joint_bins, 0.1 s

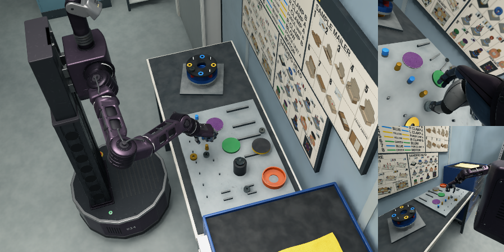R joints 105 93 -123 125 -125 45 -140, 402 -334 106, 0 0 -100, 99 10 0, 41, tips 12 12 104, 20 66 105, 5 66 106, -8 34 56, -18 32 50. Torso joints 591. Base. Camera 129 -1400 1577, 12 61 -78, 96 -28 -7

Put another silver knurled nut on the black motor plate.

124 128 125 123 125 120 127 129 128 128 128 128 128 128 128 128 128 128 128 128 128 128 128 128 128 128 128
